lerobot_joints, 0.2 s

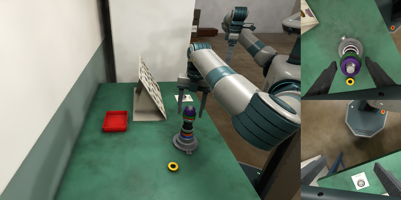R joints 118 38 -68 130 -47 103 -78, 339 -155 273, 0 0 -100, 0 100 0, 128. L joints 133 66 -110 126 115 -96 156, 431 353 179, 0 0 -100, -99 -14 0, 77. Torso joints 605. Base. Camera 321 998 616, 36 -78 -51, -90 -43 1
{"right_j1.pos": 117.8, "right_j2.pos": 37.7, "right_j3.pos": -67.8, "right_j4.pos": 130.4, "right_j5.pos": -46.7, "right_j6.pos": 102.6, "right_j7.pos": -77.8, "right_grip.pos": 100, "left_j1.pos": 132.7, "left_j2.pos": 66.1, "left_j3.pos": -109.8, "left_j4.pos": 125.7, "left_j5.pos": 114.6, "left_j6.pos": -96.4, "left_j7.pos": 156.1, "left_grip.pos": 60, "t1.pos": 604.8, "forward.pos": 0.0, "left.pos": 0.0, "turn_left.pos": 0.0}

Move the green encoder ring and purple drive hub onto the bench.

{"right_j1.pos": 117.9, "right_j2.pos": 37.7, "right_j3.pos": -67.8, "right_j4.pos": 130.4, "right_j5.pos": -46.7, "right_j6.pos": 102.6, "right_j7.pos": -77.8, "right_grip.pos": 100, "left_j1.pos": 132.7, "left_j2.pos": 66.1, "left_j3.pos": -109.7, "left_j4.pos": 125.8, "left_j5.pos": 114.7, "left_j6.pos": -96.4, "left_j7.pos": 156.1, "left_grip.pos": 23, "t1.pos": 604.8, "forward.pos": -0.2, "left.pos": 0.0, "turn_left.pos": 0.0}
